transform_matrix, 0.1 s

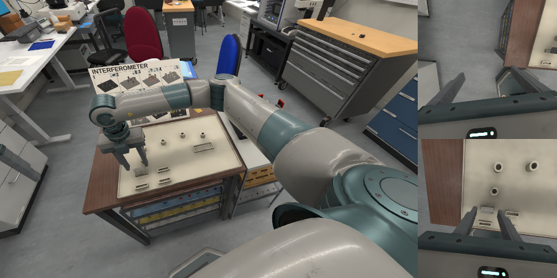R 563 25 810, 0 0 -100, -24 -97 0, 57. L 561 331 937, 0 0 -100, -1 -100 0, 128. Camera 124 -38 1340, 58 -34 -74, -50 -86 0
right matrix: 0.971 -0.241 0.002 0.563 -0.241 -0.971 0.004 0.025 0.001 -0.005 -1.000 0.810; gripper: 0.057
left matrix: 1.000 -0.006 0.000 0.561 -0.006 -1.000 -0.001 0.331 0.000 0.001 -1.000 0.937; gripper: 0.128

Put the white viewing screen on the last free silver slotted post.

right matrix: 0.971 -0.241 0.002 0.562 -0.241 -0.971 0.004 0.026 0.001 -0.004 -1.000 0.805
left matrix: 1.000 -0.006 0.000 0.562 -0.006 -1.000 0.000 0.331 0.000 0.000 -1.000 0.937
